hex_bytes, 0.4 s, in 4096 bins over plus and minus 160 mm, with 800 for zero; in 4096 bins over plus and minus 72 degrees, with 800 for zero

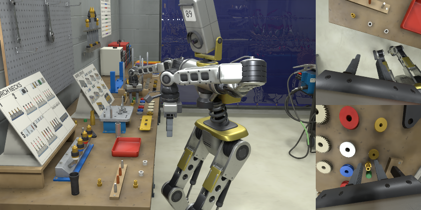R -162 601 2074, 0 100 0, -93 0 -38, 34. L 48 436 1102, 0 100 0, -1 0 100, 47. Base. Camera 618, 0 29 96, 100 -1 0

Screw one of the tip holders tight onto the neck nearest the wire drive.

7FF802816800800807B18800800800800800800920800800800
